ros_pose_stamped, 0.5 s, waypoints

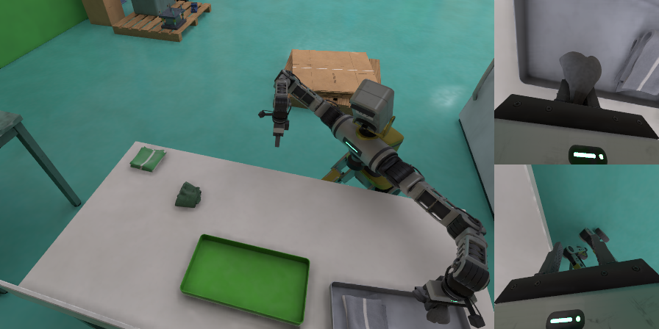R 369 -220 907, -1 0 -100, -57 -82 0, 55. L 335 630 889, 6 7 -100, 82 -57 1, 19. Base. Camera 957 597 1822, -31 -60 -74, -89 46 0
right_pose: {position: {x: 0.3692, y: -0.2200, z: 0.9075}, orientation: {x: 0.955, y: -0.298, z: -0.003, w: 0.000}}
right_gripper: {position: 0.0548}
left_pose: {position: {x: 0.3353, y: 0.6302, z: 0.8892}, orientation: {x: -0.886, y: -0.461, z: -0.040, w: 0.016}}
left_gripper: {position: 0.0188}
base: {forward: 0.0000, left: 0.0000, turn_left: 0.000}

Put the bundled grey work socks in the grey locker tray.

right_pose: {position: {x: 0.3693, y: -0.2200, z: 0.9075}, orientation: {x: 0.955, y: -0.298, z: -0.003, w: 0.001}}
left_pose: {position: {x: 0.3405, y: 0.6728, z: 0.8294}, orientation: {x: -0.886, y: -0.461, z: -0.046, w: 0.025}}
left_gripper: {position: 0.0498}
